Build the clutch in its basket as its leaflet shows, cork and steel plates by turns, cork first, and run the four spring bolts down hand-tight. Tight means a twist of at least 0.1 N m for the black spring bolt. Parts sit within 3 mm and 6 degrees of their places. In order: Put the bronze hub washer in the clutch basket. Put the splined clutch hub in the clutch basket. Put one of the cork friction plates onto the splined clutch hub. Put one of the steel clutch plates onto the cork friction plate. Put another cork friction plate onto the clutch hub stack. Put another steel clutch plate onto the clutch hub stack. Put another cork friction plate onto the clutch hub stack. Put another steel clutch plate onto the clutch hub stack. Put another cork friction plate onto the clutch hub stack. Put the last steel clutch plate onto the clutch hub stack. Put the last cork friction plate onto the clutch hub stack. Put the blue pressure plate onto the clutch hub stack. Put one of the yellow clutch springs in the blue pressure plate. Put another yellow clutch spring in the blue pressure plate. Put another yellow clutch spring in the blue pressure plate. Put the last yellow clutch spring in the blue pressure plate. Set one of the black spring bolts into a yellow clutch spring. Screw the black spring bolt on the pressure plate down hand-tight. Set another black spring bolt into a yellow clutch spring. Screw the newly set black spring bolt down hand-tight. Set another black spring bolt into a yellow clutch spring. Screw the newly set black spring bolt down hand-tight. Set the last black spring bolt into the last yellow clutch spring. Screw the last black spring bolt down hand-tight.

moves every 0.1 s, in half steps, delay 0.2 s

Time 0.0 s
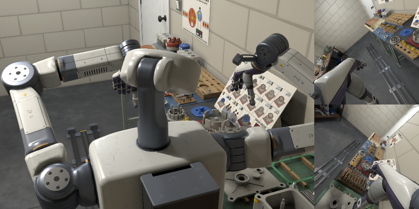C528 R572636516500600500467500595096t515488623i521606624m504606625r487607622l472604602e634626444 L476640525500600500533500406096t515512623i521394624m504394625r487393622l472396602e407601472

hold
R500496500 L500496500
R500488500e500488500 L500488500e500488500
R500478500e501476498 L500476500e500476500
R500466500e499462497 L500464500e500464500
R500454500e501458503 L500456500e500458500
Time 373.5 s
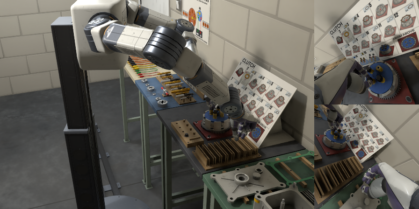C528 R576684528500600500572500569010t515534624i523559625m506559626r490540566l479539559e506581482 L562696609499600500419499441000t519464624i516443626m506456570r490460562l479461556e530623673

L499500495499556502500t497467483m500500497r500499497l500499498e500472539
L492502502499554502500t498480489i507531482m500500497l500499498
L491500504497552501500l500499498
L491500504497548501500t493507504i500497501m500501509r500501508l500501507e496476535
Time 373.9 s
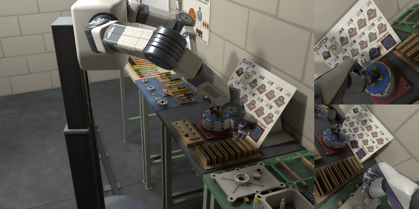C528 R576685527500600500572500569010t515534624i523559625m506559626r490540566l479539559e506581482 L563696608498600500403498477000t522452620i517449625m506456567r490460559l479460554e531617680

L493502503499544502500t492506504
L493504503500534500500i500499500m500500508
L497504505500518500500t493501500i502512496m500499502l500500501
Lt494503500i502511496
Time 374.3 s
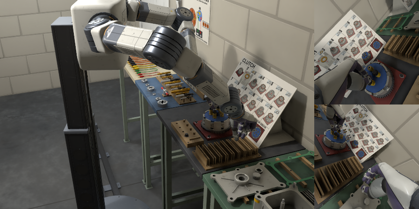C528 R576684527500600500572500569010t515534624i523559625m506559626r490540566l479539559e506581482 L562695608498600500401498510000t523452621i516444626m506457572r491460564l479461558e530612687

L499504506t493510501i500503498
L499504506502496501500t493518503i499493499
Lt493520504i499490500l500500501
Lt491522504
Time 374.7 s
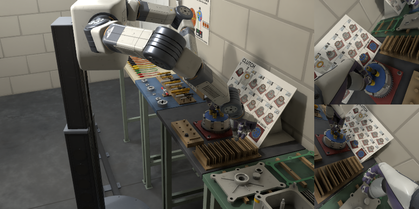C528 R576685527500600500572500569010t515534624i523559625m506559626r490540566l479539559e506581482 L562695608499600499402499518000t523452621i516445626m506456574r490460566l478461559e530611689

Lt490523504
hold
Lt500501500
Lt502495500
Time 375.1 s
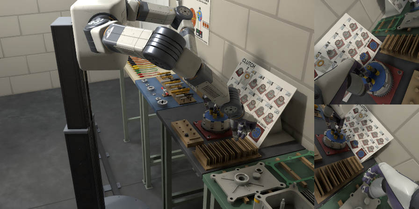C528 R575684527500600500572500569010t515534624i523559625m506559626r490540566l479539559e506581482 L561696608498600500401498517012t515473624i515436626m506456574r490460566l478461560e530612688

L500500496
hold
hold
hold
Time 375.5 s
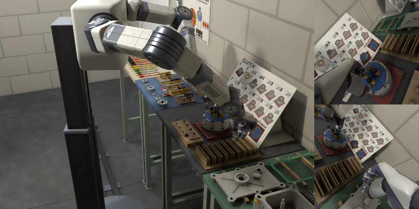C528 R576685527500600500572500569010t515534624i523559625m506559626r490540566l479539559e506581482 L562696608498600500401498517012t514473625i515435626m506456574r490460566l478461560e530612688

L500500500500460500500e504518474
L501500498500418500500
L499500497500394500500e506550424
L501500498503388499500t500494500i500506500
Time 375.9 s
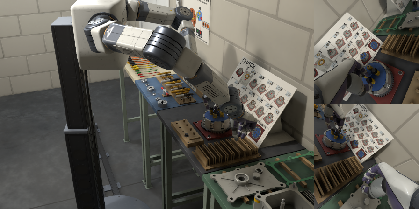C528 R576684528500600500572500569010t515534624i523559625m506559626r490540566l479539559e506581482 L562696609498600500400498509011t515472625i515435626m506456574r490460566l478461560e530613687

L501498498503390499500
L498500499503396499500t500494500i500506500e495544423
L498500503503430499500t500494500i500502500
L498500503503468499500t500494499
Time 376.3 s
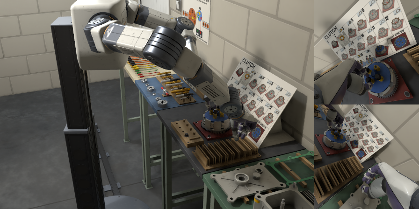C528 R576685527500600500572500569010t515534624i523559625m506559626r490540566l479539559e506581482 L562696608499600499420498440006t515468625i515439626m506456574r490460566l478461560e530623672

L497500501500492500500t500496499i500501499
Lt501487495i503516495m500500499r500499499l501500499
Lt502476490i505528488m500500497r500500497l501500497
L502500501500504500500t504467483i507537480
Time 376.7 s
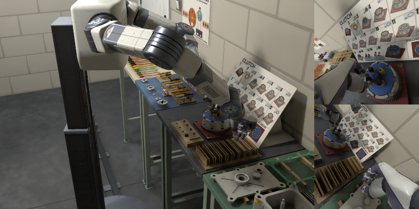C528 R576685527500600500572500569010t515534624i523559625m506559626r490540566l479539559e506581482 L562696608499600499443499418001t515464625i515439626m506456574r490460566l478461560e530626666

L500500500500526500500i507535481m500500497r500500497l501500497
L500500500500550500500m500500497r500500497l501500497
L500500500500564500500m500500497
L500500500499566502500m500500497r500500497l500500498e505468547
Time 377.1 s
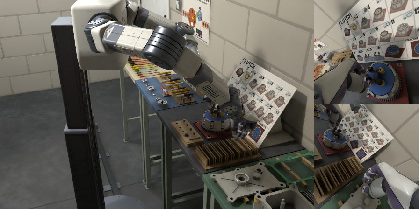C528 R576684527500600500572500569010t515534624i523559625m506559626r490540566l479539559e506581482 L562696608499600499438499421000t516463624i516441626m506456571r491460563l479461557e530626667

L501500498497564501500t500468483m500500497r499500497l500500498
L502500497497562501500
L500500496500556500500m500500497r500499498l500499498e500474539
L493502503500554500500t498481489i506528484m500500497
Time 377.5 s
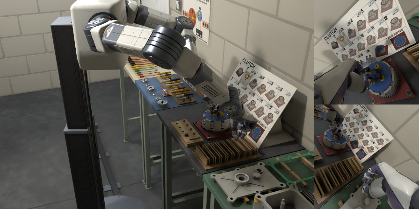C528 R575684528500600500572500569010t515534624i523559625m506559626r490540566l479539559e506581482 L561696609499600500411499455000t521462624i516441626m506456568r491460559l479461554e530621676

L493500503499550502500
L495500504499548502500t493508505i499495502m500501509r500500509l500501507e497474536
L496502502499546502500t492507505
L496502502500540500500
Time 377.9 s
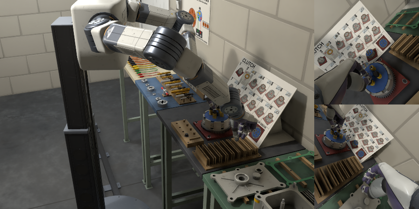C528 R576685527500600500572500569010t515534624i523559625m506559626r490540566l479539559e506581482 L562695608499600500400499491000t523451620i517447624m506456564r491459557l479460552e530616683

L495504504500524500500t494501500i502511496m500499502r499500501
Lt495494497i503519493m500500499r499500498l500500499
Lt495501499i502513496m500500499r500500499
L499504506t494513502i500500499m500500501l501500500
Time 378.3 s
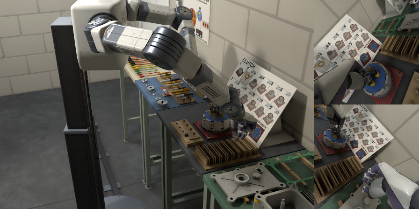C528 R576685527500600500572500569010t515534624i523559625m506559626r490540566l479539559e506581482 L562695607499600500402499518000t521450622i516442626m506457574r490460566l479461559e530612688

L499504506501496503500t493521503i499492500r500500501
Lt492522504i499491500r500500501l500500501
Lt492523504l500500501
L500504504500498500500t493516502
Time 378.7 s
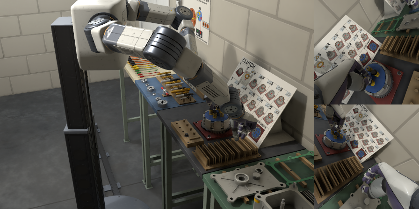C528 R576685527500600500572500569010t515534624i523559625m506559626r490540566l479539559e506581482 L562695608499600500402499518000t522454621i516442625m506457574r490460565l479461559e530612688

L502502501t499504500
Lt501498500
L501500498500478500500t502495500e504506486
L500500500500438500500
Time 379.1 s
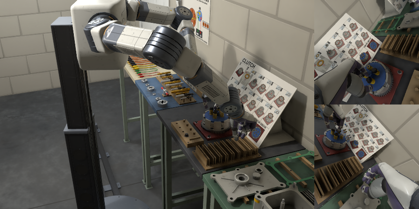C528 R576684528500600500572500569010t515534624i523559625m506559626r490540566l479539559e506581482 L561696609498600500402498517016t513477625i515435626m506456574r490460566l479461560e529612689

L500500500501406498500e507544434
L500500500503394499500
L501500498503392499500t500494500i501505500e501548417
L498500499502390501500
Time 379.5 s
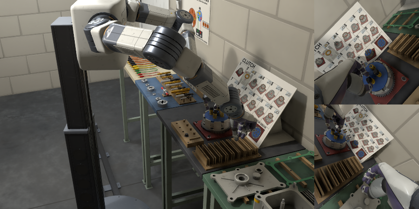C528 R575684527500600500572500569010t515534624i523559625m506559626r490540566l479539559e506581482 L562696609498600499402498482012t515472625i515435626m506456574r490460566l479461560e530617682

L497500501503412499500t500494500i501506500
L497500501503450499500t500494500i500506500
Lt500494500i500501500
Lt500496499
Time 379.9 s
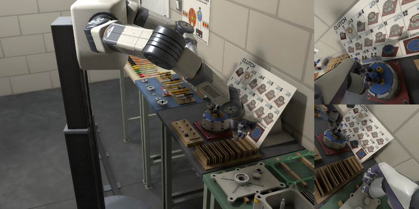C528 R576685527500600500572500569010t515534624i523559625m506559626r490540566l479539559e506581482 L562696608499600499436498424004t515467625i516439626m506456574r490460566l479461560e529626668

Lt501487495i502515494m500500499r500500499l500500499
Lt503476489i505528488m500500497r500500497l500500497
L502500501500514500500t504467483i507536481e506488510
L500500500499538502500m500500497r500500497l501499497
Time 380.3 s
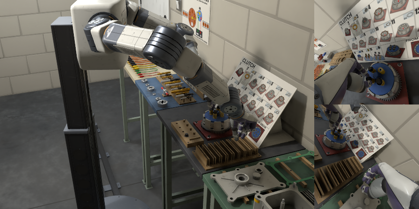C528 R576684527500600500572500569010t515534624i523559625m506559626r490540566l479539559e506581482 L561696608500600499442499419000t515463625i516439626m506456574r490460566l479461559e529627666

L500500500499558502500m500500497r500500497l501499498
L500500500499566502500m500500497l501499498
L501500498498564499500t501467483m500500497r500500497l500500498e505466547
L502500497498562499500
